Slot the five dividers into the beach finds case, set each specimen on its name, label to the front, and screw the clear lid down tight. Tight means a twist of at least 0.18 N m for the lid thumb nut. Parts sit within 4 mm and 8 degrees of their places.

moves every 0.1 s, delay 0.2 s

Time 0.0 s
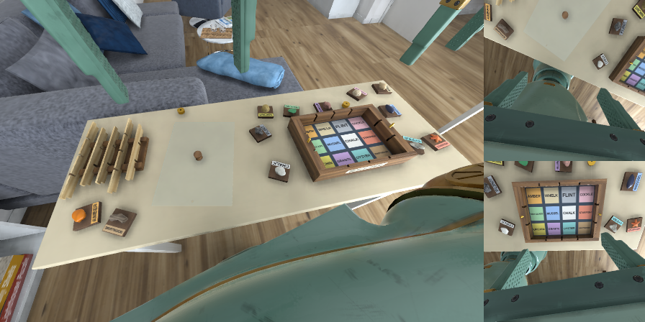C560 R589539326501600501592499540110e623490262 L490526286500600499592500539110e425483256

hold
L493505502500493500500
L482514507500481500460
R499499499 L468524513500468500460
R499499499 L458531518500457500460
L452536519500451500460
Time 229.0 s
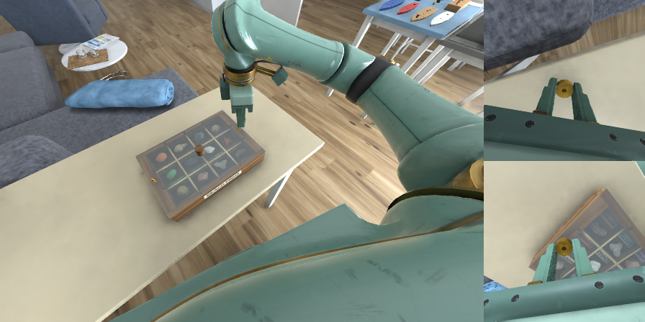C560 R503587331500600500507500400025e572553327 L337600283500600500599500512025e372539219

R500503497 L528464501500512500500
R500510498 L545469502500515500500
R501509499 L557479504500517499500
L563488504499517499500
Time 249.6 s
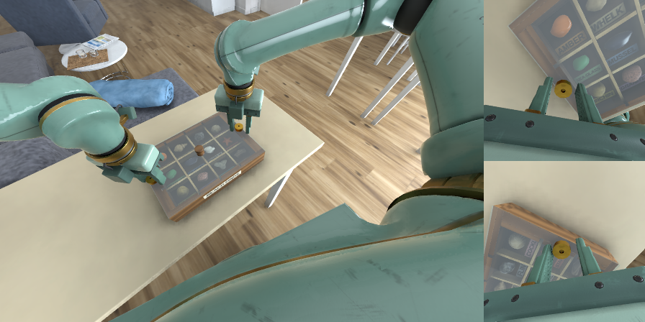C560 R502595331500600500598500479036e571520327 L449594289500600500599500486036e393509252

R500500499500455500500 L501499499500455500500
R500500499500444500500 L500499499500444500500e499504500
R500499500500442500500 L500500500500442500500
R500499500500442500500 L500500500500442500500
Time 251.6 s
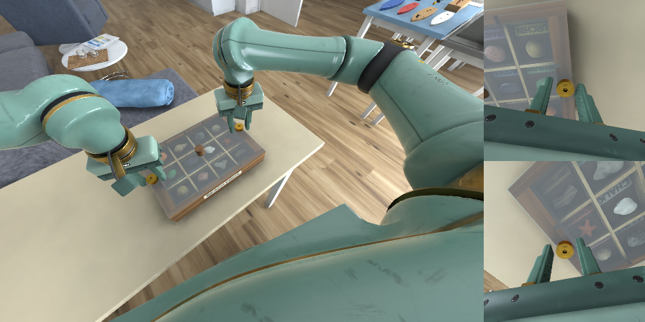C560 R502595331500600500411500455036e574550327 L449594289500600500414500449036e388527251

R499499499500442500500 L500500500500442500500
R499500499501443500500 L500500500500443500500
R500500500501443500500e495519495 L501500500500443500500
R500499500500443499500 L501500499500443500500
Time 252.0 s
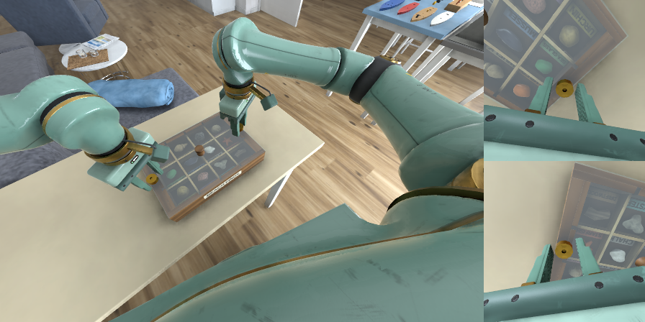C560 R502595331500600500475500403036e572556326 L449594289500600500482500402036e387532251

R500500500500446499464 L500500499500446500464
R500500500501466500500 L500500499500465500500
R500500499500487500500 L500499500
hold
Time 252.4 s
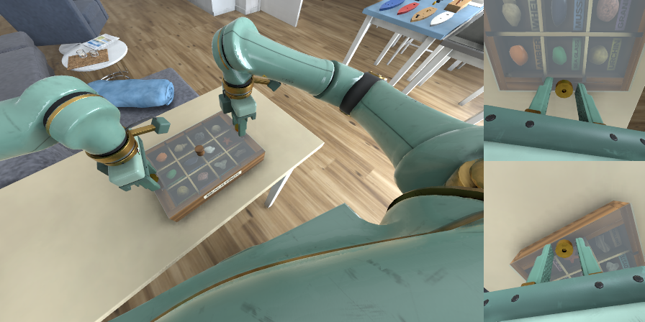C560 R502595331500600500551500414024e570562324 L449594289500600500557500417024e387538251

R501499500500504500500 L500499500501504500500
R501499499500524500500 L500499500500524500500
R501500499500545500500 L500499500500545500500e501485501
R501500499500556500500 L500499500500556500500
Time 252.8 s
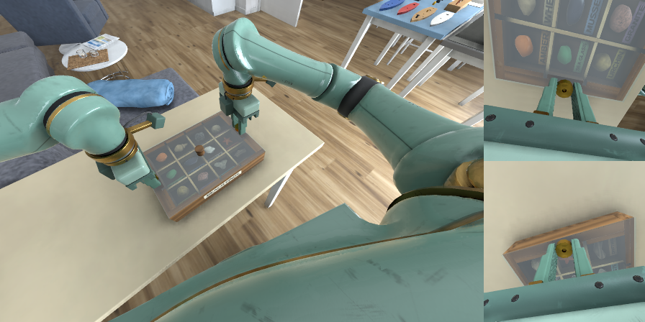C560 R502595331500600500550500414023e571561325 L449594289500600500556500417023e387537251

R501500499500558500500e504485504 L500499500500558500500
R501500499500559500500 L500499500500559501500
R501500498500559500500 L500499500500558501500
R501500498500559501500 L500499500500558500500
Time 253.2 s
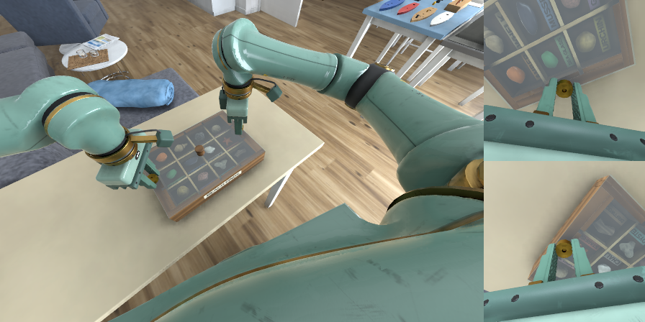C560 R502595331500600500474500404023e572554326 L449595289501600500480500402023e387530251

R501500498499559501500 L501499500500559500500
R501500498499559500500 L501499500500559500500
R501501497499558500500e501487502 L501499500500558500500
R501501497499558500500 L501499500500558500500
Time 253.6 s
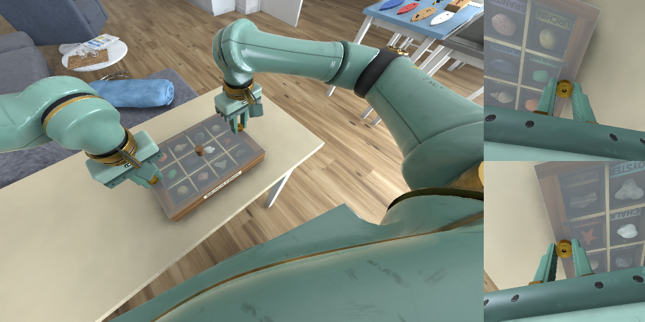C560 R502595331500600501410500456023e574547328 L449595289500600500413500451023e388525251

R501501497499559501500 L501499500500559500500
R501501497499559501500 L501499501500559500500
R501501497499558500500 L501499501500558500500e504486501
R501501497499559500500 L501499500500558500500
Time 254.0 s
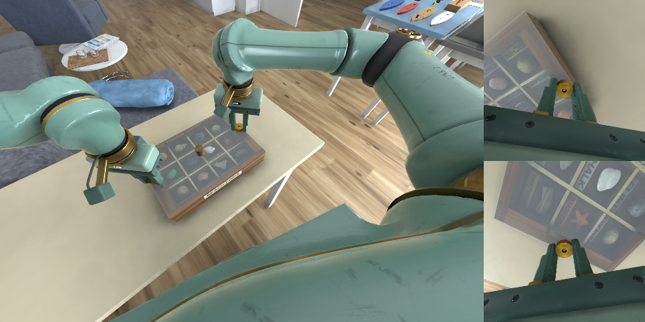C560 R502595331500600501407500538023e574541328 L449595288500600500405500532023e389521252

R501501497499559501500 L501499500500558500500
R501501497499559501500 L502499500500558500500
R501501497499559500500 L502499500500558500500
R501501498499559500500 L502499500500559500500
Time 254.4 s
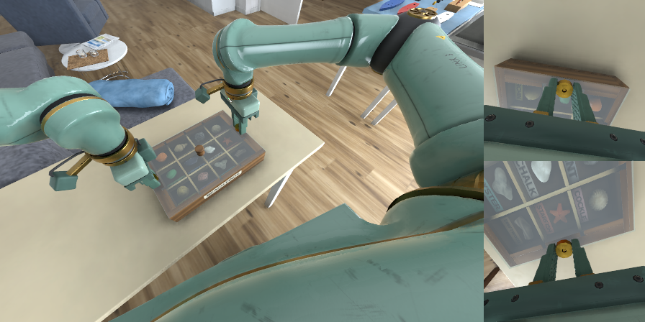C560 R502595331500600501467499594023e574535328 L449594289500600500461500592023e391516252

R501501498500559500500 L502499500500559500500
R501501498500558500500e499489499 L502499500500558500500
R501501498500559500500 L502499500500558500500
R501502498500559500500 L502499500500558500500
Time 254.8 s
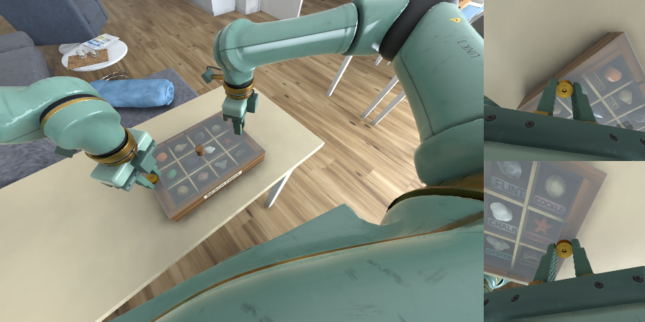C560 R502595331500600500549500587023e573529328 L449595289500600500543500590023e392513252

R502502498500559500500 L502499500500559500500
R502502499500558500500 L502499500500559500500
R502502499500554500500 L501499499500554500500
R502502499500535500500 L501499499500535500500
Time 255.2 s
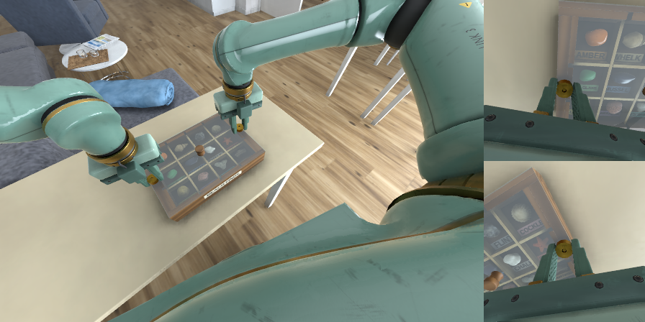C560 R502595331500600500598500521023e572523328 L449595289500600500596500527023e393510252

R503502499500515500500
hold
hold
hold
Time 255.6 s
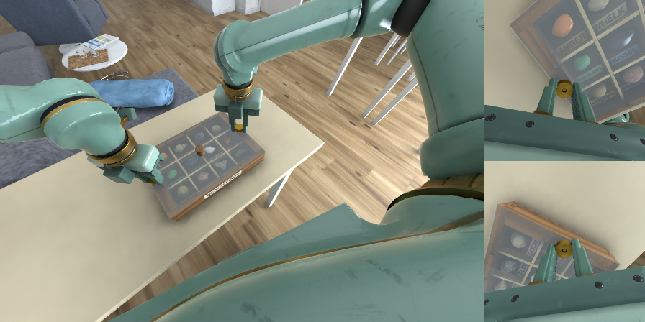C560 R502595331500600500598500480023e572521327 L449595289500600500599500486023e394510252

hold
R503502499500500500514 L501499500500500501515
R503502499500500500513 L501499500500500501513
L501500500500500500500
L500500499
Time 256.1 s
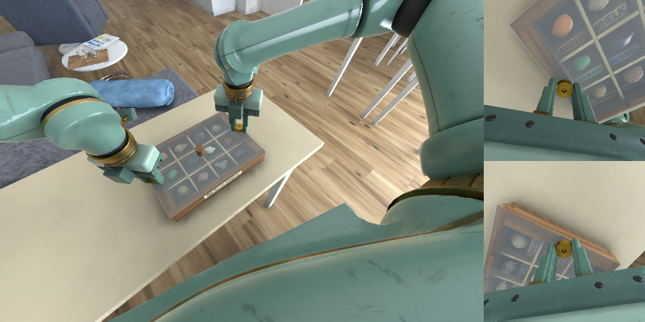C560 R502596331500600500598500480038e572521327 L449595289500600500599500486039e394509253

R500500499500487499500 L500500499500487500500
R500500499500465500500 L500499500500465500500
R500500499500448500500 L500499500500448500500
R500500500500442500500 L500500500500442500500e498504500
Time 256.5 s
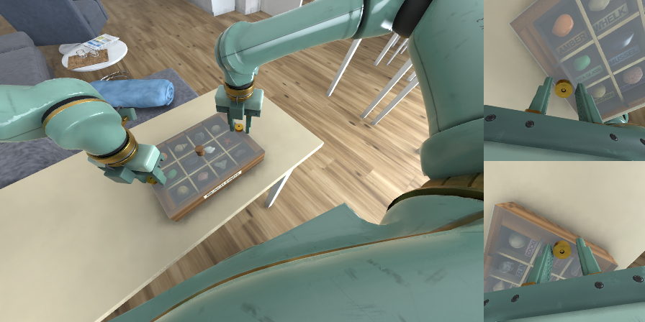C560 R502596331500600500600500494036e572523328 L449595289500600500600500500036e393510253

R500500500500442499500 L500500499500442500500
R500500500500441499500 L501500499500442500500
R500500499500441500500 L500499499501442500500
R500500499500441500500 L500500499501441500500
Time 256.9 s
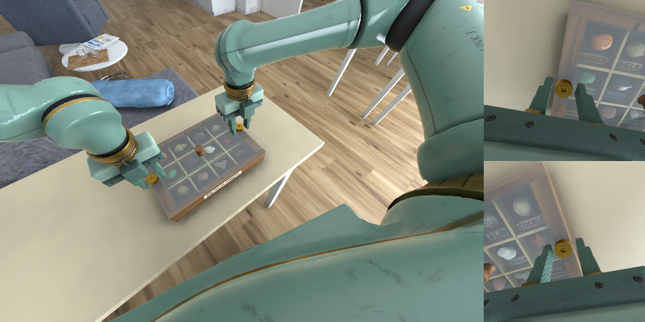C560 R502595331500600500572500570036e574528328 L449594289500600500567500574036e393512252

R500500500500442499500 L500500500501441500500
R500500500500442499500 L500500500500441500500
R500500499500441500500 L500499500500441500500
R500499499500442500500 L501500499500442500500
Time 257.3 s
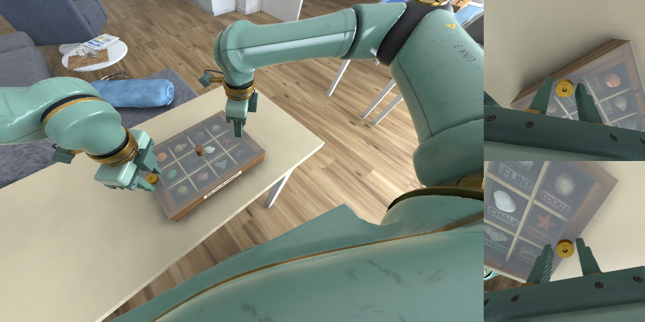C560 R502595331500600500494500600036e574535328 L449595289500600500488500599036e391516252

R500499500500441500500 L501500500501442500500e497506499
R500500500500441500500 L500500500501442500500
R500500500501442500500 L500499499501442500500
R500500500501442500500 L500500499500441500500
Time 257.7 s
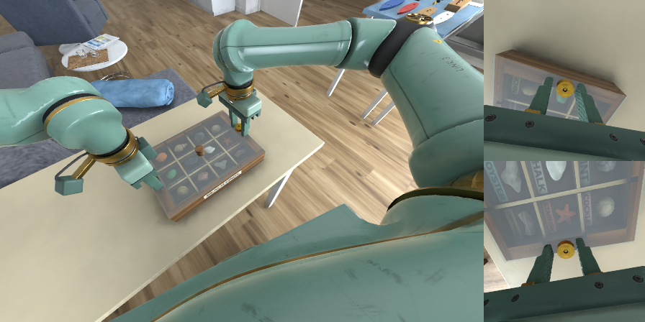C560 R502596331500600500420500560036e574541328 L450595289500600500417500556036e390520252

R500499499500442500500 L500500500500441500500
R500499499500442500500 L500500500500441500500
R500499500501441500500e497518498 L500500499501442500500
R500500500501441500500 L500499499501442500500
